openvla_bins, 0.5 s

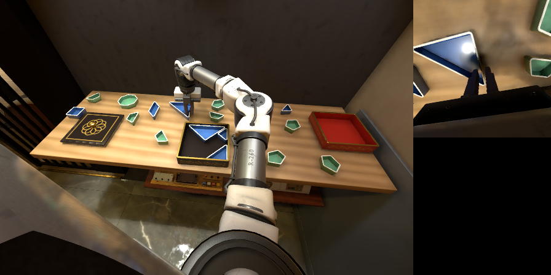R -82 -124 815, -1 67 75, 100 3 -2, 15. Base. Head 28 48. Camera 553, 0 -67 -74

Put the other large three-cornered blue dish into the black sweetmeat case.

128 131 132 128 129 127 35 128 128 128 128 128
